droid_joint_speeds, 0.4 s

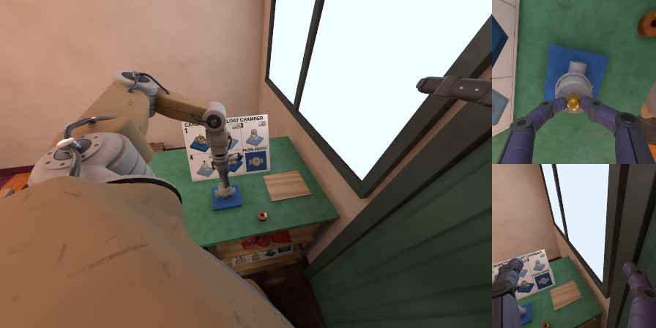R joints 126 21 -69 132 -77 -27 -90, 386 11 594, 74 62 -27, 60 -79 -16, 126, tips 0 -74 146, 0 74 147. L joints 94 73 -117 110 -67 -7 -161, 291 456 119, 0 0 -100, -27 -96 0, 12, tips 0 14 146, 0 -15 146. Torso joints 557. Base. Head 49 45. Camera 71 64 669, 47 53 -70, 75 -66 0

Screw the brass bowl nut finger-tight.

[0.00, 0.00, 0.00, 0.00, 0.00, 0.00, 0.00, 0.00, 0.000, 0.000, 0.000, 0.000, 0.000, 0.000, 0.00, 0.01, 0.00, 0.02, 0.00, -0.03, -0.02, 0.87, 0.000, 0.057, 0.025, 0.000, -0.075, 0.035, 0.000, 0.000, 0.000, 0.000, 0.00, 0.00]
